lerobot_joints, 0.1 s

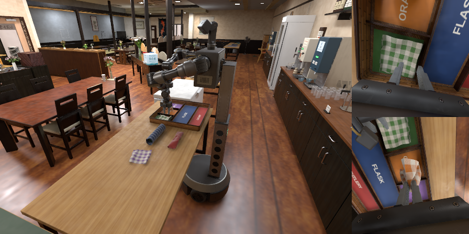R joints 91 14 -113 99 -67 -2 84, 492 -113 225, 1 0 -100, 100 1 1, 9. L joints 72 11 -114 94 -60 -19 82, 422 71 93, 0 -6 -100, -100 -1 0, 36. Torso joints 921. Base. Camera -236 1506 841, 32 -83 -45, -93 -37 0
{"right_j1.pos": 91.4, "right_j2.pos": 13.7, "right_j3.pos": -113.3, "right_j4.pos": 98.8, "right_j5.pos": -67.1, "right_j6.pos": -2.4, "right_j7.pos": 83.7, "right_grip.pos": 8, "left_j1.pos": 72.2, "left_j2.pos": 10.5, "left_j3.pos": -113.6, "left_j4.pos": 94.3, "left_j5.pos": -60.5, "left_j6.pos": -18.8, "left_j7.pos": 82.5, "left_grip.pos": 33, "t1.pos": 920.5, "forward.pos": 0.0, "left.pos": 0.0, "turn_left.pos": 0.0}

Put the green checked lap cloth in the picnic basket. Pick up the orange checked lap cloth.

{"right_j1.pos": 91.4, "right_j2.pos": 13.7, "right_j3.pos": -113.4, "right_j4.pos": 98.8, "right_j5.pos": -67.1, "right_j6.pos": -2.5, "right_j7.pos": 83.7, "right_grip.pos": 6, "left_j1.pos": 74.7, "left_j2.pos": 14.0, "left_j3.pos": -111.7, "left_j4.pos": 98.1, "left_j5.pos": -58.6, "left_j6.pos": -17.0, "left_j7.pos": 81.4, "left_grip.pos": 39, "t1.pos": 921.2, "forward.pos": -0.1, "left.pos": 0.0, "turn_left.pos": 0.0}
